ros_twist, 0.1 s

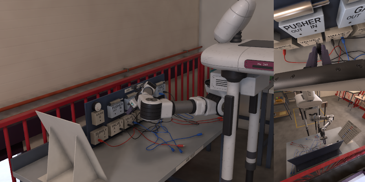R 777 33 174, 67 0 -75, 1 -100 0, 12. Base. Camera -361 1349 824, 61 -74 -29, -78 -62 -4

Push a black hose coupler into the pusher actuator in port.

twist: {linear: {x: 0.010, y: 0.004, z: -0.004}, angular: {x: 0.00, y: 0.00, z: 0.00}}
gripper: {position: 0.000}
cmd_vel: {linear: {x: 0.000, y: 0.000}, angular: {z: 0.00}}
